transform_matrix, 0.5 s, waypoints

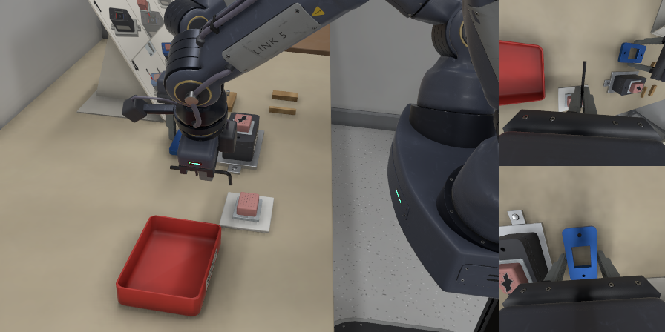R 564 -87 20, 0 0 -100, 100 -1 0, 57. L 490 130 88, 1 -42 -91, 0 -91 42, 4. Base. Camera 376 771 521, 6 -84 -54, -99 -12 6
right matrix: 0.005 1.000 -0.004 0.564 1.000 -0.005 0.000 -0.087 0.000 -0.004 -1.000 0.020; gripper: 0.057
left matrix: 1.000 -0.001 0.011 0.490 0.004 -0.907 -0.420 0.130 0.011 0.421 -0.907 0.088; gripper: 0.004
base: 0.000 0.000 0.000

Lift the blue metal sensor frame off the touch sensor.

right matrix: 0.006 1.000 -0.002 0.564 1.000 -0.006 0.001 -0.087 0.001 -0.002 -1.000 0.015; gripper: 0.072
left matrix: 1.000 -0.001 0.011 0.490 0.004 -0.907 -0.421 0.131 0.011 0.421 -0.907 0.088; gripper: 0.000
